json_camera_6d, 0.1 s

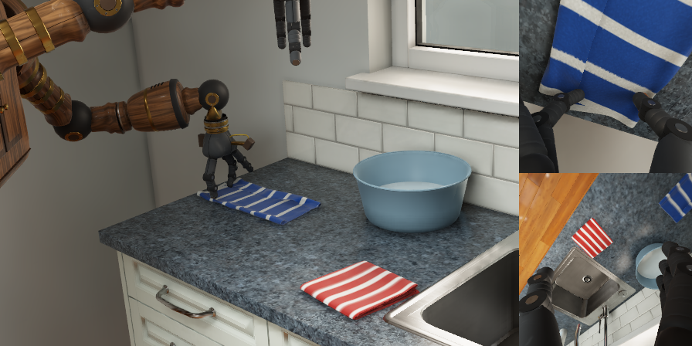R 62 -220 1411, 8 94 34, 3 -34 94, 126, tips 0 -75 145, 23 74 147, 0 74 147, -23 74 147. L -91 32 2010, 8 93 35, -47 34 -81, 59, tips 0 44 146, 23 -103 129, 0 -34 147, -23 -102 129. Camera 718, -8 -94 -34
{"right": {"position": [0.062, -0.220, 1.411], "rotation": [-0.997, 0.063, 0.050, 0.026, -0.340, 0.940], "gripper": 0.126, "thumb": [0.000, -0.075, 0.145], "index": [0.023, 0.074, 0.147], "middle": [0.000, 0.074, 0.147], "ring": [-0.023, 0.074, 0.147]}, "left": {"position": [-0.091, 0.032, 2.010], "rotation": [0.876, 0.098, -0.472, -0.475, 0.343, -0.811], "gripper": 0.059, "thumb": [0.000, 0.044, 0.146], "index": [0.023, -0.103, 0.129], "middle": [0.000, -0.034, 0.147], "ring": [-0.023, -0.102, 0.129]}}

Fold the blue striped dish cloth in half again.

{"right": {"position": [0.063, -0.221, 1.412], "rotation": [-0.997, 0.062, 0.050, 0.026, -0.339, 0.940], "gripper": 0.126, "thumb": [0.000, -0.075, 0.145], "index": [0.023, 0.074, 0.147], "middle": [0.000, 0.074, 0.147], "ring": [-0.023, 0.074, 0.147]}, "left": {"position": [-0.090, 0.035, 2.014], "rotation": [0.876, 0.099, -0.471, -0.474, 0.349, -0.809], "gripper": 0.057, "thumb": [0.000, 0.040, 0.146], "index": [0.023, -0.102, 0.129], "middle": [0.000, -0.034, 0.147], "ring": [-0.023, -0.103, 0.129]}}
